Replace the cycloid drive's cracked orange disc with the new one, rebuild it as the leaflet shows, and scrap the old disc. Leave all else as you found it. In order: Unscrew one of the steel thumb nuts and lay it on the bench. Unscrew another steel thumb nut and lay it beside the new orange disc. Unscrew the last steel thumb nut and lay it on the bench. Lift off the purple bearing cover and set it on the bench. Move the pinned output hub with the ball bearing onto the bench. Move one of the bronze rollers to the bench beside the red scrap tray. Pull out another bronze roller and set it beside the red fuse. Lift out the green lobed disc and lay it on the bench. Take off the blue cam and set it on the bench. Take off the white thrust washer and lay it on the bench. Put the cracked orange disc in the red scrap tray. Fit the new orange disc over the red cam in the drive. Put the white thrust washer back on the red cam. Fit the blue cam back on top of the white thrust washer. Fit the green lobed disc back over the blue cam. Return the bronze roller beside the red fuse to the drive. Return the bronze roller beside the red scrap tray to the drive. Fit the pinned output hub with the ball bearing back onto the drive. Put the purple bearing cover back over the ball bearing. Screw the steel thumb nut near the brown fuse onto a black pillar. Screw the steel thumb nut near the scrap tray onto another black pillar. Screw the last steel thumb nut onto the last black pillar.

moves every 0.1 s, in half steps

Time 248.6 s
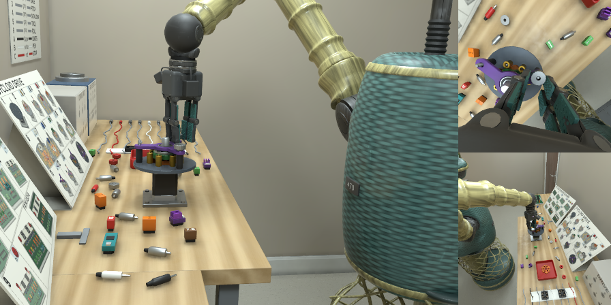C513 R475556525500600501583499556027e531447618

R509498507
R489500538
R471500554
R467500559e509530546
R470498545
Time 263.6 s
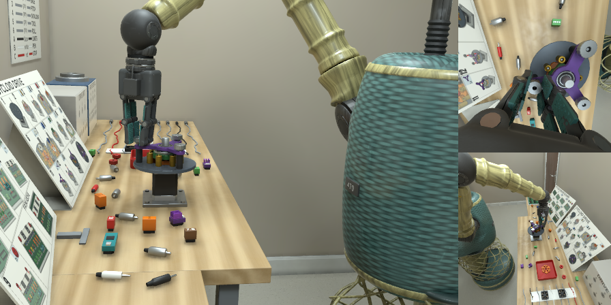C513 R453555513500600500596500473022e525437589

hold
R500500500
hold
R498500501
R496500501
R491500486
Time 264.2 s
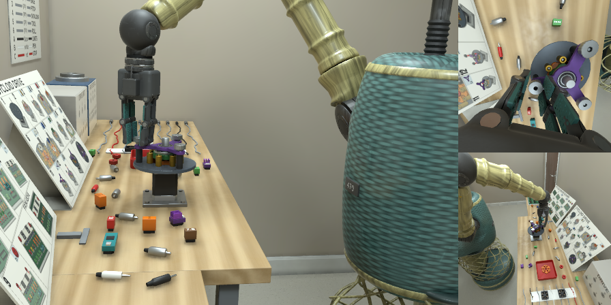C513 R452555513500600499596500472027e525437589

R483500461
R484498452
R499498468
R515500505e510496509
R521500539e520498537
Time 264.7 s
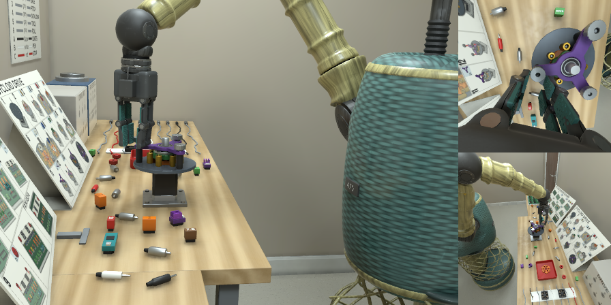C513 R452555508500600500596500473028e523437584

R522498558500500500500e526500552
R526498563
R515498550
R498500529
R485500495
